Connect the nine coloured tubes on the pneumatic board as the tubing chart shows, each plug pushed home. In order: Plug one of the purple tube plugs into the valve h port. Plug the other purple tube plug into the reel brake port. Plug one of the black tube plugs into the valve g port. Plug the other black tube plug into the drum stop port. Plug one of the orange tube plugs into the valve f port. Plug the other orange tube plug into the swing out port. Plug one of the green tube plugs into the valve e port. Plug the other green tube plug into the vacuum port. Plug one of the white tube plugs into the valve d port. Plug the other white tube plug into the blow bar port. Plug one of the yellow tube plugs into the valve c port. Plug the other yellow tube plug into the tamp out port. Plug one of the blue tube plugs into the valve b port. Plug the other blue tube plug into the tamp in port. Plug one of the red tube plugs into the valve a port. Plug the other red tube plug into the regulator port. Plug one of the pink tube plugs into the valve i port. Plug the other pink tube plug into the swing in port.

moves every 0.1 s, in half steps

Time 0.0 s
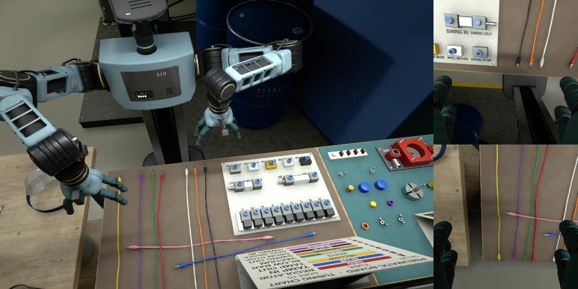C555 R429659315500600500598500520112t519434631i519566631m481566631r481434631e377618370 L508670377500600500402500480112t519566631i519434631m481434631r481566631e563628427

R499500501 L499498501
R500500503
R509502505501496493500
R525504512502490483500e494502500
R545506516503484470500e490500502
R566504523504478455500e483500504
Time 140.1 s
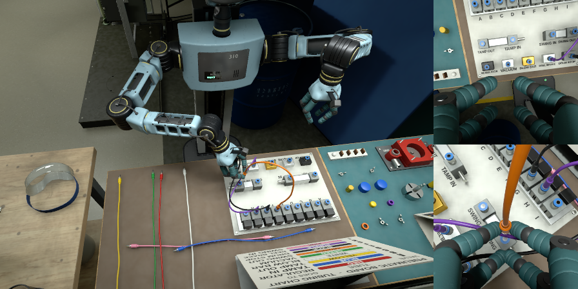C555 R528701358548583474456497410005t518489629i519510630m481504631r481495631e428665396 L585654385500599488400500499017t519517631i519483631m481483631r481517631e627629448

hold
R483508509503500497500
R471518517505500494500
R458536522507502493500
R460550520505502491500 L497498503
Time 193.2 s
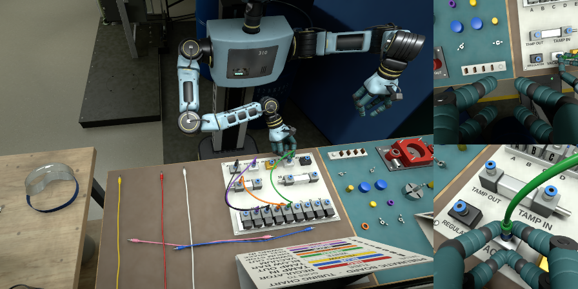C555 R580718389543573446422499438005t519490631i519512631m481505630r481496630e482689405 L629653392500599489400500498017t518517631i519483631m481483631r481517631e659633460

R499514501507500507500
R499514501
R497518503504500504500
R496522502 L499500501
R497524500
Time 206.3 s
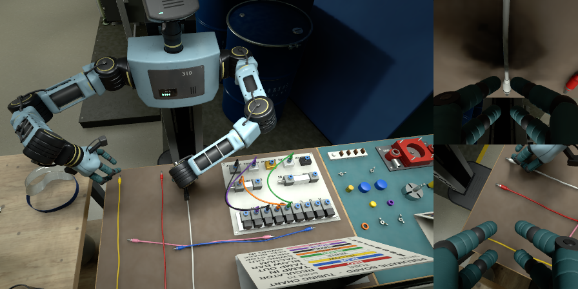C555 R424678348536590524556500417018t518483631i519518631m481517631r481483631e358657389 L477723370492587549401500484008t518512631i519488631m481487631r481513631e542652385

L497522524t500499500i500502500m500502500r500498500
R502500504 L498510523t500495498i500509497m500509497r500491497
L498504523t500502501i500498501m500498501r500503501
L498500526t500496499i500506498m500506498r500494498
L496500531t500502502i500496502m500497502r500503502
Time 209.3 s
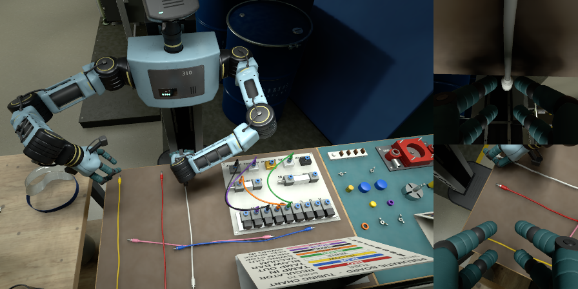C555 R424678348536590523556500417018t518483631i519518631m481517631r481483631e358657389 L472727391487571569402500482018t519517631i519483631m481483631r481517631e544660385

hold
Lt500494500i500505500m500506500r500495500
Lt500494500i500505500m500506500r500495500
Lt500500499i500501500m500506500r500495500
Lm500506500r500495500
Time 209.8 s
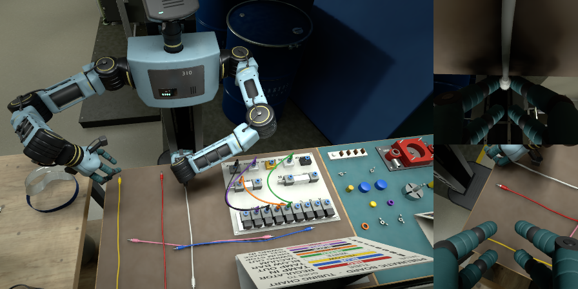C555 R424678348536590523556500417018t518483631i519518631m481517631r481483631e358657389 L472727391487571569402500482009t519512632i519487632m481492631r481510631e544660385

Lr500495500
Lt500493498i500510496m500507496r500493497
Lt500484494i500523489m500520488r500481489
Lt500480491i500528484m500525483r500475484
Li500529484m500525484r500476484
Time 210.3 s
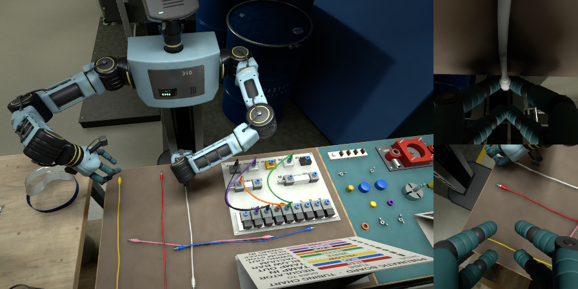C555 R424678348536590523556500417018t518483631i519518631m481517631r481483631e358657389 L472727391487571569402500482006t519510630i519488631m481495630r481506630e544660385

Li500529483m500525484r500476484
Lt500482491i500530483m500525483r500475484
Li500530482m500526482r500475483
Lt500481490i500531481r500474482
Lm500527482
Lt500480489i500532480m500527481r500473481
Li500533479m500528480
Lr500472480
R504498504500502503500 L501496501t500479489i500534478m500529479r500471480
R510500507497508506500 L501488501494504500500t500479488i500535477m500530478r500471479
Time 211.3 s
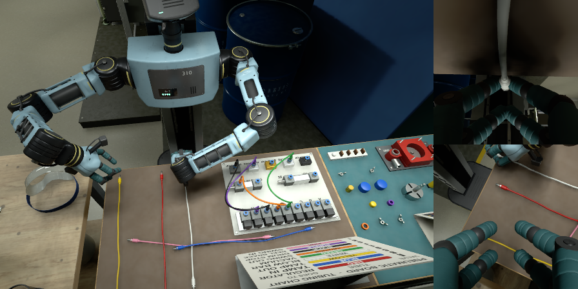C555 R424678348536590523555500417018t518483631i519518631m481517631r481483631e358657389 L472727391487571569402500482005t518510630i519488631m481496630r481505630e544660385

R520502510496516510500 L501472501490508499500t500478488i500535476m500530477r500470478
R530506517494528516500 L503454500482514499500i500536476m500531477
R541508524494536521500 L503432497476516497500t500478487i500536475m500531476r500469477
R548510525494544524500 L502410489470518497500
R552510526493546526500 L502392480470516497500
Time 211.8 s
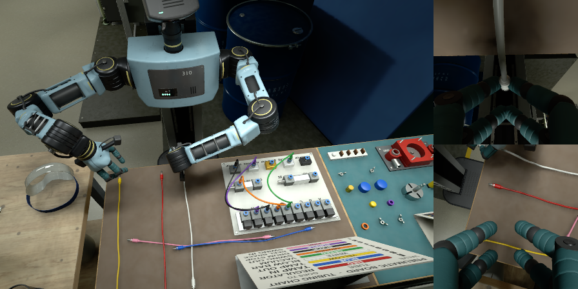C555 R430680351528595514539502408018t518483631i519517631m481517631r481483631e359656388 L473717390494579561400500490005t518509630i519488631m481496630r481505630e544651385

R554510527493548526500 L500380473469512499500
R554510527493546526500 L499372469472508498500
R554512527491546524500 L499366466473506500500e495416517
R546510523494540521500 L498364463474504498500
R536508520495532517500 L497362462474504498500
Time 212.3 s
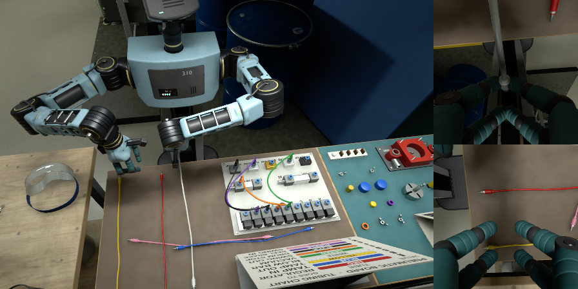C555 R439682355513599502507501400018t518483631i519517631m481517631r481483631e366654381 L473692383498590543400499496005t518509630i519488631m481496630r481505630e544635388

R525504515496520510500 L497362462476504500500
L495362461475504501500
R506500505499504501500 L495362461475504501500
L497362462473502500500e470434530
L497362462473502500500
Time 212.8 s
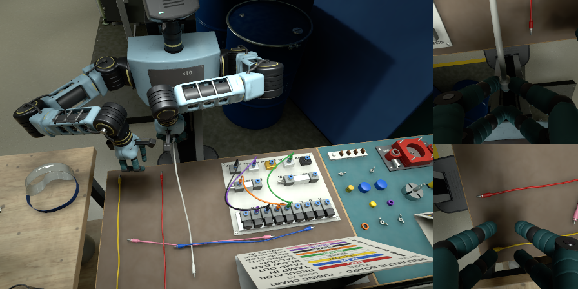C555 R442683357509600500498500400018t518483631i519517631m481517631r481483631e369654379 L472665374499596527400499499005t518509630i519488631m481496630r481505630e541621393

L497362462473502500500
L497364462473504500500
R503498503 L498364460474504498500e442438542
L500376465474504498500e444442543
L506396473476504500500t500479488i500537474
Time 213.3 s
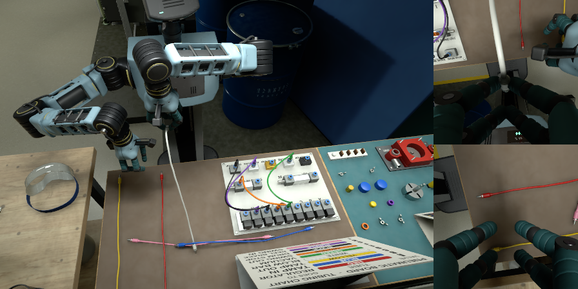C555 R442683357509600500498500400018t518483631i519517631m481517631r481483631e369654379 L471638365500600509400500501005t518509630i519488631m481496630r481505630e531609400

L514436488477504501500
L526482502480506501500
L541528521486508501500
L555562537489510500500
L573574551492512500500
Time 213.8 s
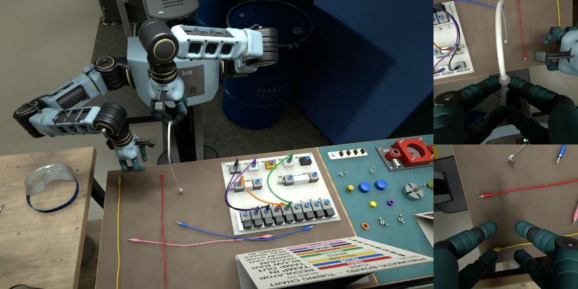C555 R442683357509600500498500400018t518483631i519517631m481517631r481483631e369654379 L476634365500600496400500506005t518509630i519488631m481496630r481505630e538606404

L589568560493514502500
L605548566494514500500e629526543
L619530568496514502500e630530557
L628516571494514500500e626536570
L633508571494514500500e622544577
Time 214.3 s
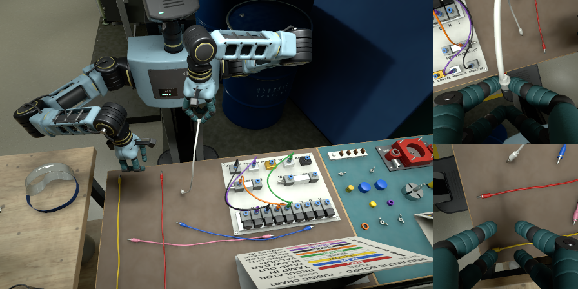C555 R442683357509600500498500400018t518483631i519517631m481517631r481483631e369654379 L496644377498600491401499515005t518509630i519488631m481496630r481505630e564611413

R509500502 L636504571494514500500e615554584
R521502503 L636502571494514500500e607564590
R545504504 L629502567496512499500e593568591
R572506504 L617502561497512500500e574566585
R596510504 L596502550499510499500e556558573
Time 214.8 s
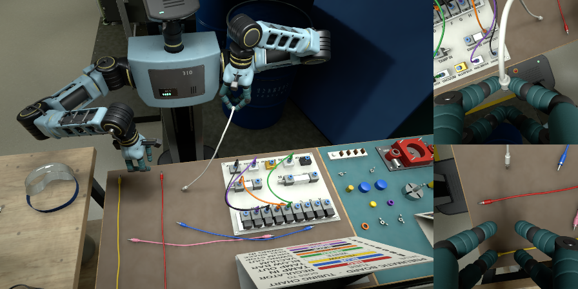C555 R448684357509600500498500400018t518483631i519517631m481517631r481483631e374654375 L522645391496599486403499524005t518509630i519488631m481496630r481505630e586623432

R612512505 L572502537499508499500
R619514506 L548500525
R622512506e607490460
R621512508
R618512508
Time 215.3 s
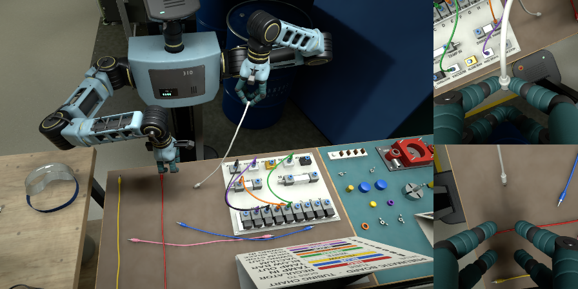C555 R472686358508600500498501400018t518483631i519517631m481517631r481483631e394652366 L532646396495599485404500528005t518509630i519488631m481496630r481505630e591629439

R604510508
R581508506
R553506505 Lt500479489i499537473
hold
R509500502
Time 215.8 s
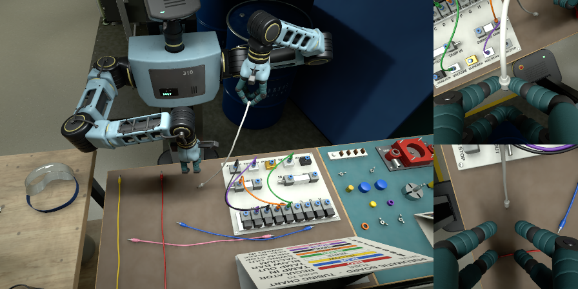C555 R488688359508600500498500400018t518483631i519517631m481517631r481483631e409652364 L533646396496599485404500528005t518509630i519489631m481496630r481505630e591629439

hold
hold
hold
hold
hold
R496500502
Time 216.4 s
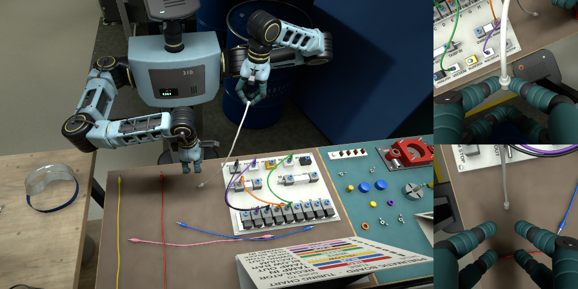C555 R488688359509600500498500400018t518483631i519517631m481517631r481483631e409652364 L533646396496599485404500528005t518509630i519489631m481496630r481505630e591629439

R493500502 L493498502
hold
hold
hold
hold
hold
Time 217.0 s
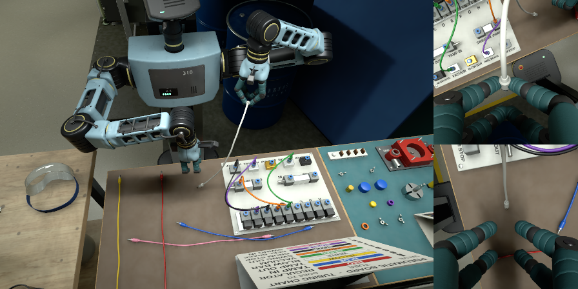C555 R488688359509600500498500400018t518483631i519517631m481517631r481483631e409652364 L532645396496599485404500528005t518509630i519489631m481496630r481505630e590629439

hold
R497514497503496503500
R498534493507490504500
R501568484514482505500
R503594481519476506500 Li499537473
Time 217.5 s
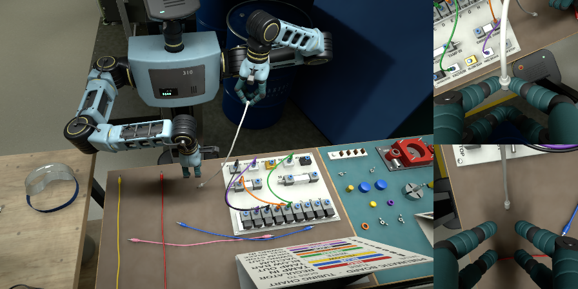C555 R488695357506600505504505400018t518483631i519517631m481517631r481483631e410654364 L532645396496599485404500528005t518509630i519489631m481496630r481505630e590629439

R505608483519474506500
R502608489514478505500
R501588496509484502500
R499562501 Li499538472
R499534504
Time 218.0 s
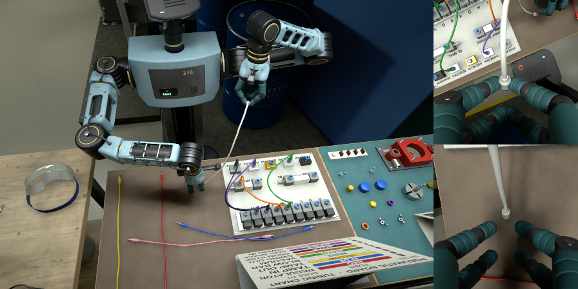C555 R489713355502599515516514402018t518483631i519517631m481517631r481483631e413664365 L532645396496599485404500528005t518509630i519489631m481496630r481505630e590629439

Re500502500
hold
Li499537472
Li499538472
Li499537472
R496506502 Li499537472
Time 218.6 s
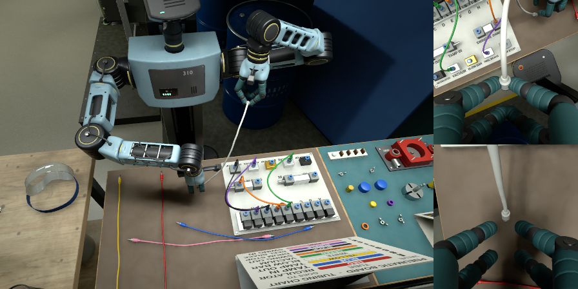C555 R489714356502599514516514402018t518483631i519517631m481517631r481483631e413664365 L532645396496599485404500528005t518509630i519489631m481496630r481505630e590629439

R494520503503502497500 L497500503i499537472
R495536506 Li499537472
R495550509504504496500 Li499537472
R496554510 Lt501479489i499537472
R499546510503502497500 Li499537472
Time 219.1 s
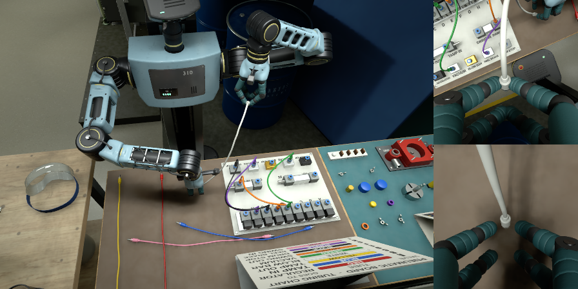C555 R488722357504599516515516402018t518483631i519517631m481517631r481483631e412668366 L532646396496599485404500528005t519510630i519489631m481496630r481505630e590629439

R499532507 Li499537472
Lt500479489i499537473
Li499537473
hold
Rt500504500i500494499m500496500r500504500
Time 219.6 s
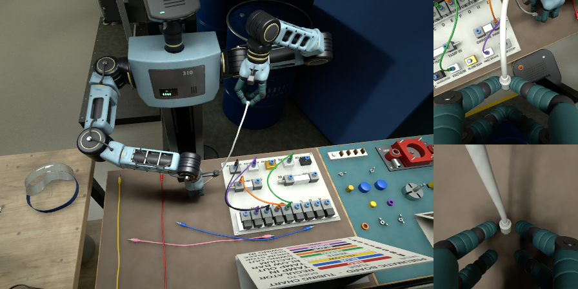C555 R488725357505598517515516402018t518483631i519517631m481517631r481483631e411670366 L532646396496599485404500528005t519510630i519489631m481496630r481505630e590629439

hold
Rt500504500m500496500
Rt500504500i500495500m500496500r500504500
Rt500499500i500501500m500496500r500504500
Rt500499500i500501500m500496500r500504500
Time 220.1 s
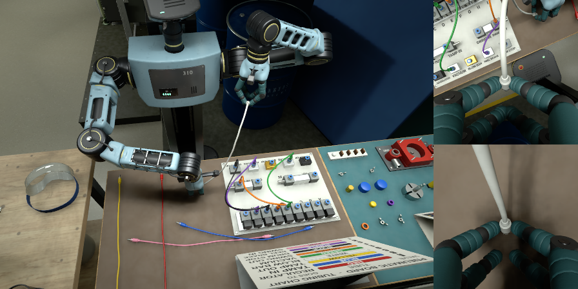C555 R488725357505598517515516402011t518487631i519513631m481511631r481489631e411670366 L532646396496599485404500528005t519510630i519489631m481496630r481505630e590629439

Rm500496501r500504501
Rm500496500r500504500
Rm500495500r500505500
Rt500505498i500493497m500493497r500506497
Rt500514494i500479490m500481489r500519489
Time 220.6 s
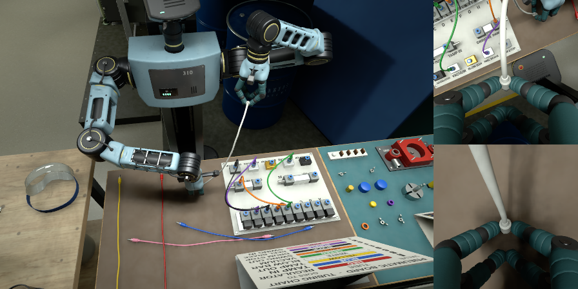C555 R488725357505598517515516402008t518488630i519512630m481506631r481494631e411670366 L532646396496599485404500528005t519510630i519489631m481496630r481505630e590629439

Rt500501500i500498500m500497499r500503499
Rt500509496i500485494m500484492r500516492
Rt500518491i500473485m500472482r500528483
Rt500523487i500467477m500466474r500534475
Ri500467478m500467475
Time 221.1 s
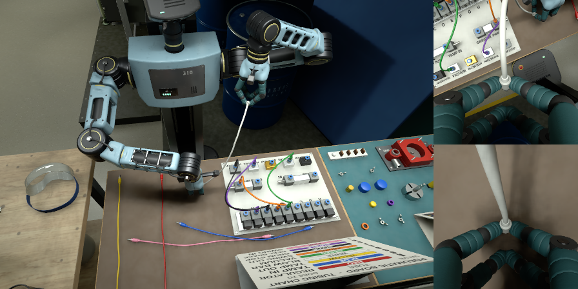C555 R488725357505598517515516402005t518490630i519510630m481505630r481495630e411670366 L532646396496599485404500528005t519510630i519489631m481496630r481505630e590629439

Rt500521488
hold
Rr500532476
hold
Rt500516492i500474484m500473482r500526483
Rt500510496i500482491m500481489r500518490
Rt500508497i500485493m500483491r500516492
hold
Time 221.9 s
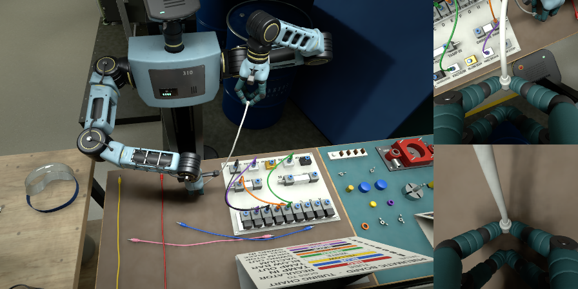C555 R488725357505598517515516402006t518489630i519511630m481505631r481495630e411670366 L532646396496599485404500528005t519510630i519489631m481496630r481505630e590629439

Rt500507497i500487494m500485493r500514493
Rt500505498i500490496m500489495r500511495
hold
Rt500509496i500486493m500483491r500516491
Rt500510496i500484492
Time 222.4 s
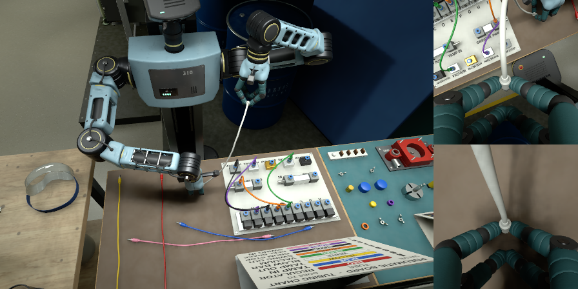C555 R488725357505598517515516402006t518489630i519511630m481506631r481495631e411670366 L532646396496599485404500528005t519510630i519489631m481496630r481505630e590629439

Rm500482490r500517491
Ri500483492m500481490r500518491
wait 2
R499488501
R499470501 L497498500
R497442500 L497500486496498502500
R493420496500502497500 L496504469490498502500
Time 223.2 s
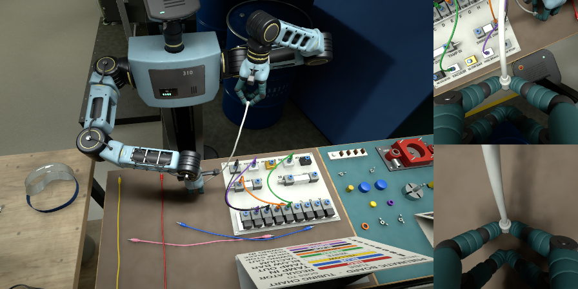C555 R488722357505598517515516402006t518489630i519511630m481505631r481495631e411669366 L532646395495599485404500528005t519510630i519489631m481496630r481505630e590629439

R485402484498504490500e477456493 L494510438485494502500
R476392470498508482500t501513494i500480489m500478487r500521487 L492514411478492504500
R463388452495512473500t501515493i500476487m500475484r500524485 L491518386472490504500
R453386438494514465500t500517492i500473484m500472481r500527482 L489520373468488506500
R447388430491516459500t500519490i500470481m500469478r500530479 L491520367466488504500e490500466
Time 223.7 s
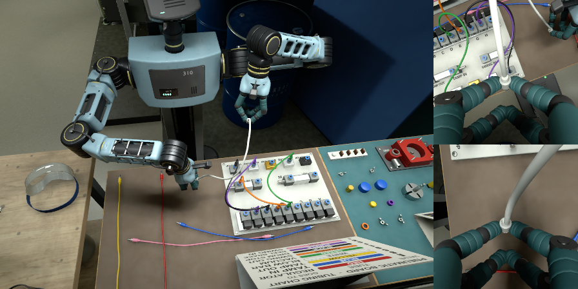C555 R484701350518597514511512401005t519489630i519510630m481505631r481495631e402661365 L531649377494596471403501522005t519510630i519489631m481496630r481505630e589630434

R446388426491518457500t500521489i500468478m500467475r500533476 L490520366465488506500
R447390424491518457500m500466475 L493520366465488506500
R447390424491518457500i500467478r500533475 L491522364464488507500
R447390424491518457500 L493522363464488507500
R450390424491520457500 L493522363463488504500e480504454
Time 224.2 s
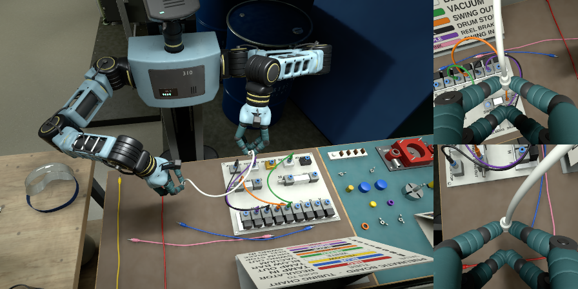C555 R475678335548588504501504400004t519490629i519510630m481505631r481495630e387658369 L530653349494587451401501514005t519510630i519489631m481496630r481505630e586630425

R450394427493518458500 L491522367465488506500
R455400431493518461500 L490520377466490504500
R464418445493514466500 L493516401472492504500
R473440459495510476500 L497510427478494504500
R485464478497506486500e490490505 L498504458
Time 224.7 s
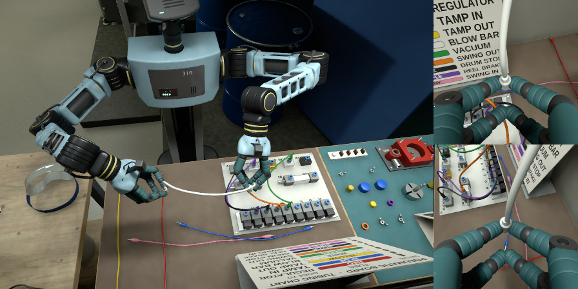C555 R467659321568573494491501400004t519490629i519510630m481505631r481495630e382657371 L529657325496576435400500507005t519510630i519489631m481496630r481505630e582631417

Rt500515493i500474484m500473482r500526482e494492503
Rt500509497i500482491m500481489r500518490
Rt500508497i500485492m500483491r500516491
hold
Ri500485493
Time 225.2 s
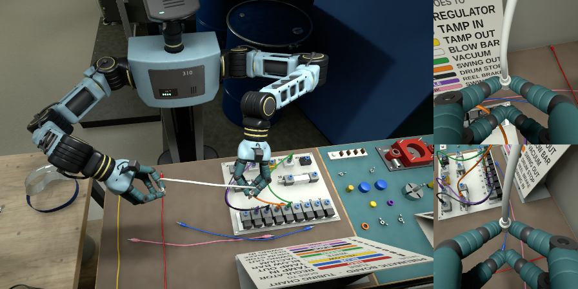C555 R466657320570571493489501401005t519489630i519510630m481505631r481495631e381656371 L529657322496573432400500506005t519510630i519489631m481496630r481505630e582632416

hold
hold
L503500503
hold
R501500501
